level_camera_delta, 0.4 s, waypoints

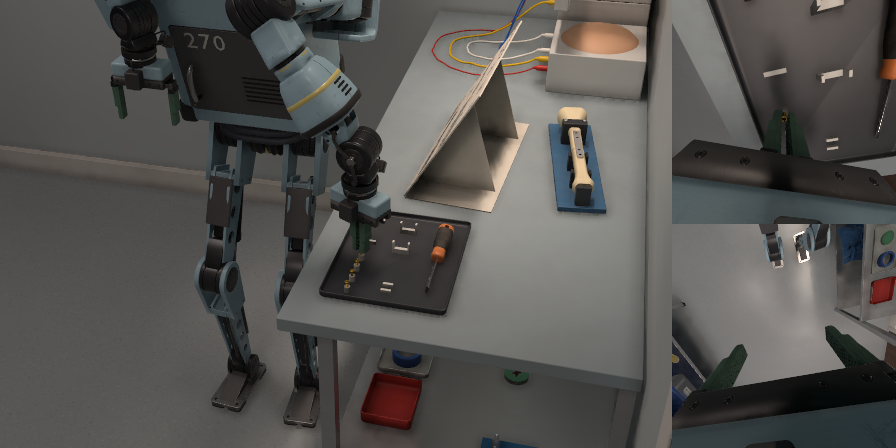R -408 857 1710, 0 100 0, 96 0 -29, 110. L 25 1020 1461, 1 100 1, 75 0 -66, 8. Base. Camera 1060, -1 55 83, 100 2 0

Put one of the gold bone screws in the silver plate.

R500500500 L628415496500445500492 B500500500
